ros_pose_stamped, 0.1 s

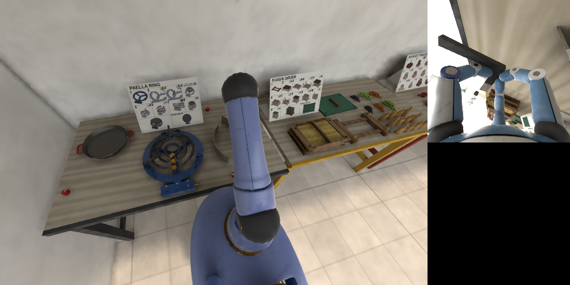R 422 -205 75, -32 -29 -90, 91 -38 -20, 11, tips 0 -21 133, 6 7 132, -9 7 130. Base. Camera 11 133 808, 57 -15 -81, -25 -97 0
pose: {position: {x: 0.4216, y: -0.2053, z: 0.0752}, orientation: {x: 0.800, y: 0.557, z: -0.220, w: 0.030}}
gripper: {position: 0.0113}
thumb: {thumb_x: 0.0000, thumb_y: -0.0207, thumb_z: 0.1329}
index: {index_x: 0.0062, index_y: 0.0067, index_z: 0.1316}
middle: {middle_x: -0.0086, middle_y: 0.0070, middle_z: 0.1299}
base: {forward: 0.0000, left: 0.0000, turn_left: 0.000}

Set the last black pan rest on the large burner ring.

pose: {position: {x: 0.4254, y: -0.1798, z: 0.0867}, orientation: {x: 0.676, y: 0.685, z: -0.271, w: 0.029}}
gripper: {position: 0.0000}
thumb: {thumb_x: 0.0000, thumb_y: -0.0117, thumb_z: 0.1279}
index: {index_x: 0.0002, index_y: -0.0003, index_z: 0.1246}
middle: {middle_x: -0.0046, middle_y: 0.0030, middle_z: 0.1259}
base: {forward: -0.0001, left: -0.0001, turn_left: 0.000}
